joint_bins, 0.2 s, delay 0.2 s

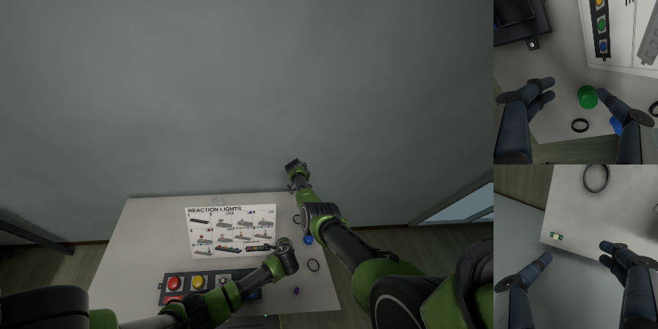R joints 5 38 35 -41 -58 -102, 690 -333 132, 0 0 -100, -43 90 0, 70, tips 0 -44 145, 12 43 147, -12 43 147. L joints -63 7 76 -33 -57 -124, 340 -175 92, 0 1 -100, 95 -32 0, 61, tips 0 40 145, 12 -39 147, -12 -39 146. Torso joints 841. Base. Camera 113 -6 1024, 66 -4 -75, -6 -100 0

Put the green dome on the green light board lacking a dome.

128 127 129 128 127 128 143 128 128 128 128 128 128 128 128 128 128 135 108 123 139 136 126 128 128 128 128 128 128 128 128 128 128 128 128 128
